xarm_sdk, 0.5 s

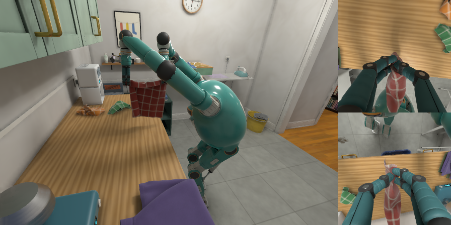R 346 148 1193, -7 17 -98, -34 92 18, 0, tips 0 -9 146, 12 2 147, -12 3 148. L 558 226 1194, 6 12 -99, 36 -93 -9, 0, tips 0 6 146, 12 -3 147, -12 -5 147. Base. Camera 236 1059 1433, 7 -89 -44, -99 -10 3
right.set_servo_cartesian([346.2, 148.5, 1193.0, 169.6, -0.1, -159.5])
right.set_gripper_position(0)
right.move_thumb(0.0, -9.1, 146.0)
right.move_index(11.5, 2.4, 147.3)
right.move_middle(-11.5, 2.7, 147.5)
left.set_servo_cartesian([558.2, 226.4, 1194.0, -174.8, -5.5, 20.4])
left.set_gripper_position(0)
left.move_thumb(0.0, 6.1, 145.5)
left.move_index(11.5, -3.2, 147.2)
left.move_middle(-11.5, -4.7, 146.6)
base.move(0.0, 0.0, 0.0)

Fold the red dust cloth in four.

right.set_servo_cartesian([355.8, 120.1, 1192.7, 171.3, -0.2, -159.7])
right.move_thumb(0.0, 11.9, 134.5)
right.move_index(11.5, -14.4, 138.5)
right.move_middle(-11.5, -14.2, 138.8)
left.set_servo_cartesian([569.8, 198.2, 1192.6, -175.5, -5.9, 20.5])
left.move_thumb(0.0, -13.5, 135.0)
left.move_index(11.5, 13.3, 138.4)
left.move_middle(-11.5, 10.5, 138.7)
base.move(0.0, 0.1, 0.0)
